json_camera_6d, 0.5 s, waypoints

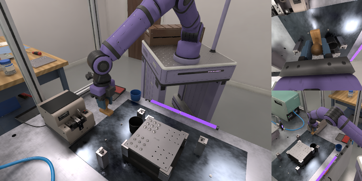R -133 55 647, -1 83 55, 54 -46 70, 30. Camera 573, 1 -83 -56
{"arm": {"position": [-0.133, 0.055, 0.647], "rotation": [-0.842, -0.305, 0.445, 0.540, -0.462, 0.704], "gripper": 0.030}}

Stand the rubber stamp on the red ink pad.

{"arm": {"position": [-0.132, -0.061, 0.806], "rotation": [-0.861, -0.290, 0.417, 0.508, -0.472, 0.720], "gripper": 0.023}}
